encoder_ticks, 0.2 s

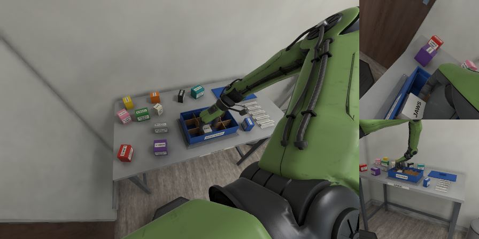R joints -53 125 103 33 56, 395 -313 77, -1 0 -100, 15 99 0, 23, tips 15 20 124, 15 72 125, 6 44 67, -10 41 59. Torso joints 696. Base. Head -25 52. Camera 118 -32 624, 56 -26 -79, -42 -91 0
1443,3468,3224,2422,2688,23,15,20,124,15,72,125,6,44,67,-10,41,59,696,0,0,2048,1763,2641

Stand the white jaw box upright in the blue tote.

1443,3469,3224,2423,2688,8,15,25,123,15,66,125,6,44,67,-10,41,60,693,0,0,2048,1763,2641
